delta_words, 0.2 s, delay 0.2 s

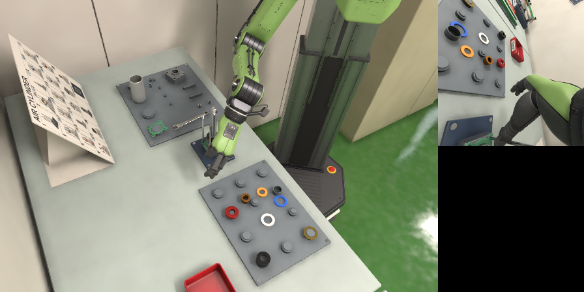R 8 812 630, -46 88 9, -13 4 -99, 96, tips 16 -11 123, 24 106 124, 6 106 126, -10 40 66. Base. Camera 881, 2 77 64, 100 -3 0

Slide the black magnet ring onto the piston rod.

R right 1 up 2 tipaway 0t499498499i500500500r500500500
